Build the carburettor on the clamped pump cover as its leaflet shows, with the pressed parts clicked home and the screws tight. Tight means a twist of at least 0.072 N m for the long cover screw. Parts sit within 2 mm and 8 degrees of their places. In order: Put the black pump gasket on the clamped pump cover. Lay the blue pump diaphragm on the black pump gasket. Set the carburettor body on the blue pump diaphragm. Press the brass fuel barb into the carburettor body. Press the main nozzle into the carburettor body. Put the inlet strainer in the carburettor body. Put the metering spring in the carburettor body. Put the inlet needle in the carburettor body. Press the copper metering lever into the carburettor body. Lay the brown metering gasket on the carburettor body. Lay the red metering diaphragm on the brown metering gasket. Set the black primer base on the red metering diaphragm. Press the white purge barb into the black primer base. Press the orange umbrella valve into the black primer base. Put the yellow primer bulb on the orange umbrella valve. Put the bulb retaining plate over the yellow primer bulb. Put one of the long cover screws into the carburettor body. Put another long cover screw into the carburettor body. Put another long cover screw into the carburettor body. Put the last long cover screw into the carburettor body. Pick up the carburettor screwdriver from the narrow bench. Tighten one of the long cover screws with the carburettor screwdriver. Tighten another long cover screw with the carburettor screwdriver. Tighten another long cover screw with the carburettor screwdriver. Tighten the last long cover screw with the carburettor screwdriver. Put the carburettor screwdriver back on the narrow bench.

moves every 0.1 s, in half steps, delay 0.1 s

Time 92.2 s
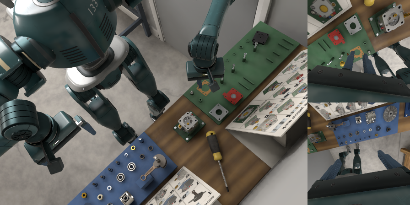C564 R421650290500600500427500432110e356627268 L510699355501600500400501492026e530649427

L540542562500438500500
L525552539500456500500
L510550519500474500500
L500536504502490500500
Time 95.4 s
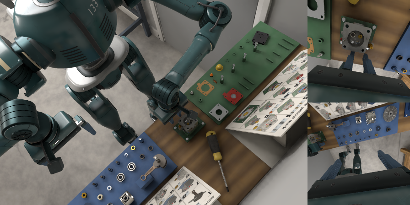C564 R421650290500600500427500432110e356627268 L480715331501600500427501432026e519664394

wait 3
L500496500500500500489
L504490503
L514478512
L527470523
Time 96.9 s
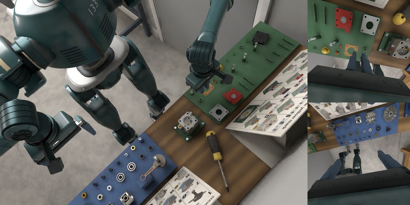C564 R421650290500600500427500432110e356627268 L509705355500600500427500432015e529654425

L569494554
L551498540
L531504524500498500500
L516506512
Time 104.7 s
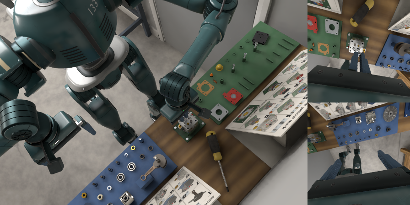C564 R421650290500600500427500432110e356627268 L489695323500600500427500432008e522649390

hold
hold
hold
hold
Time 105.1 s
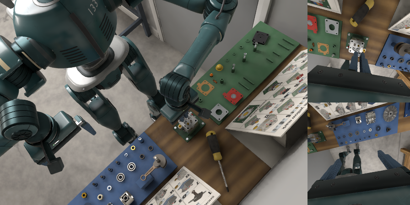C564 R421650290500600500427500432110e356627268 L489695323500600500427500432008e522649390

hold
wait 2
L500502500
hold
hold
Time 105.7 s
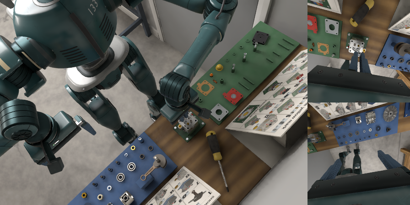C564 R421650290500600500427500432110e356627268 L488696323500600500427500432008e522649390

hold
hold
hold
hold
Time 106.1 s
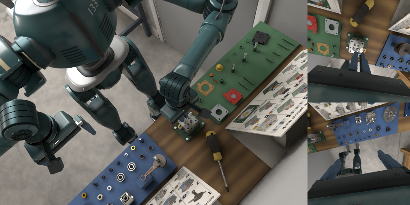C564 R421650290500600500427500432110e356627268 L488696323500600500427500432008e522649390

hold
hold
hold
L502502500
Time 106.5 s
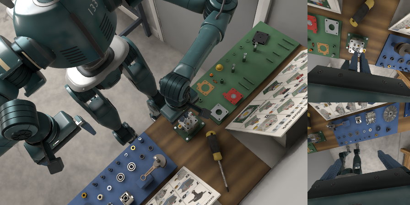C564 R421650290500600500427500432110e356627268 L488696323500600500427500432008e522649390

hold
hold
L500502500
hold
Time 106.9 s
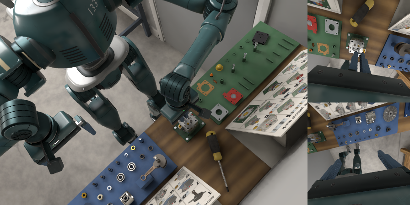C564 R421650290500600500427500432110e356627268 L489696323500600500427500432008e522649390

hold
hold
hold
hold
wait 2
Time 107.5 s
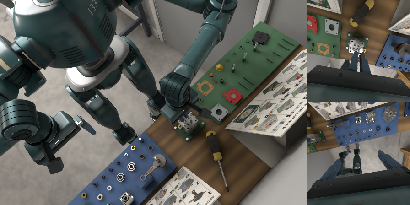C564 R421650290500600500427500432110e356627268 L489696323500600500427500432008e522649390

hold
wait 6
L502502500
hold
hold
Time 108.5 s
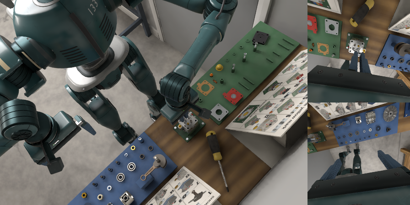C564 R421650290500600500427500432110e356627268 L489696323500600500427500432008e522649390

hold
hold
hold
hold
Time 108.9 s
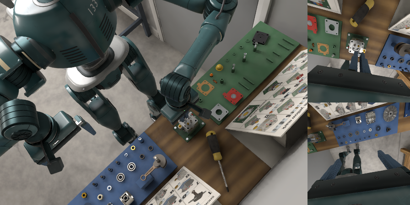C564 R421650290500600500427500432110e356627268 L489696323500600500427500432008e522649390

L500500500
L500498500
L500494500
L500488500
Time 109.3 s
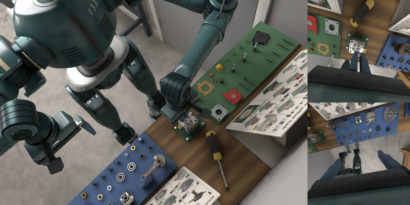C564 R421650290500600500427500432110e356627268 L489696323500600500427500432008e522649390

L500486502
L504488503
L509494505
L511498507
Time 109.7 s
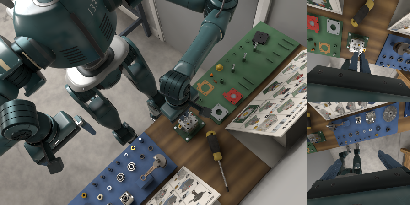C564 R421650290500600500427500432110e356627268 L489693324500600500427500432008e523648390

L511500507
hold
L504500501
hold
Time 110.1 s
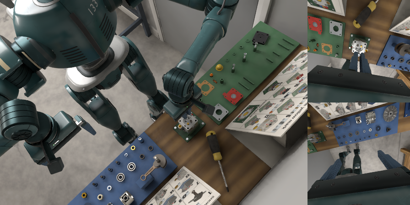C564 R421650290500600500427500432110e356627268 L491693325500600500427500432008e524648392

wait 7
L498502500
L498504500
L498508500
L500508500
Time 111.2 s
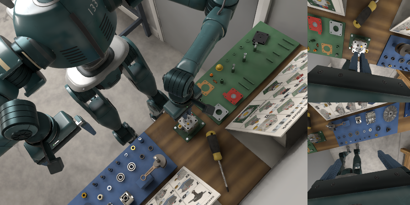C564 R421650290500600500427500432110e356627268 L491694325500600500427500432008e524648392

L500506500
hold
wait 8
L500500498
hold
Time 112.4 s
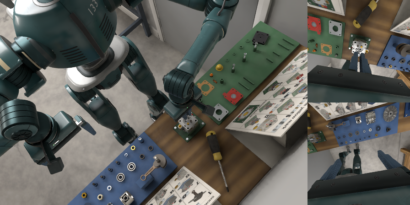C564 R421650290500600500427500432110e356627268 L491695325500600500427500432008e524649392

hold
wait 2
L498500498
hold
hold
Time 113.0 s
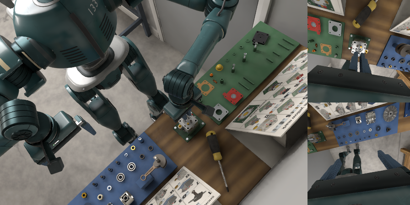C564 R421650290500600500427500432110e356627268 L491695325500600500427500432008e523649392

L500498500
hold
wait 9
L500500502
L502500504
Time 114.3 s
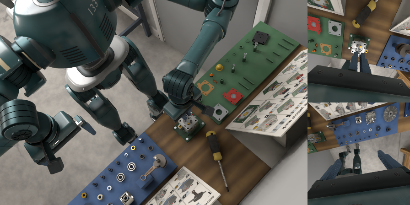C564 R421650290500600500427500432110e356627268 L491694325500600500427500432008e523649392

hold
hold
hold
L500502500
hold
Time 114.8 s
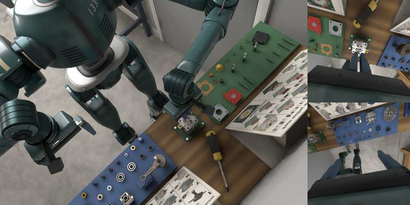C564 R421650290500600500427500432110e356627268 L491694325500600500427500432008e524649392

L500504500
hold
L500502500
hold
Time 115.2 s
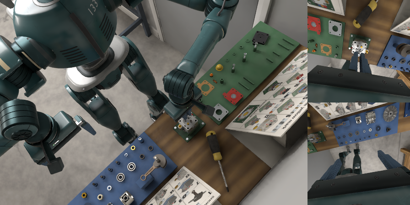C564 R421650290500600500427500432110e356627268 L491695325500600500427500432008e524649392

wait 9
L498500500
hold
L498500498
hold
hold
hold
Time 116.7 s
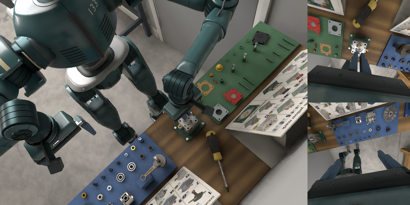C564 R421650290500600500427500432110e356627268 L491695325500600500427500432008e523649392

hold
L498500498
hold
hold
hold
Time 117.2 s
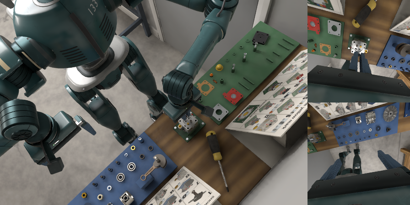C564 R421650290500600500427500432110e356627268 L490695325500600500427500432008e523649392

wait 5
L500500502
hold
L499500504
hold
L500500504
hold
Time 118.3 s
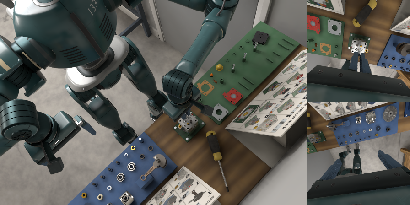C564 R421650290500600500427500432110e356627268 L490695325500600500427500432008e523649392

hold
hold
L502500502
hold
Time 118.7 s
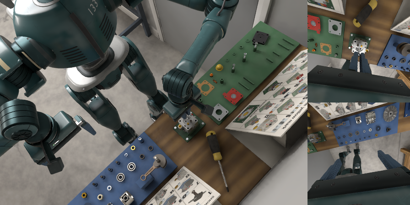C564 R421650290500600500427500432110e356627268 L490695326500600500427500432008e524649392

hold
L500498500
hold
L502498502
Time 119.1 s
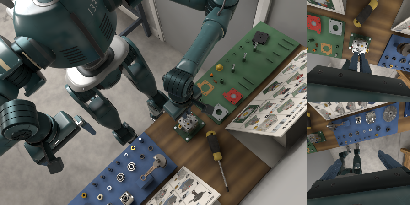C564 R421650290500600500427500432110e356627268 L491695326500600500427500432008e524649393

hold
hold
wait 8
L500496500
L500492500
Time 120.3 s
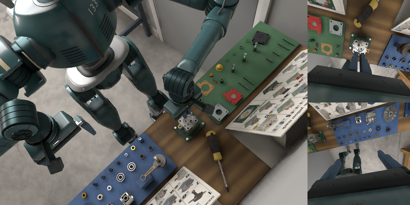C564 R421650290500600500427500432110e356627268 L491695326500600500427500432008e524649393

L500486500
L502484500
L502484500
L504488503
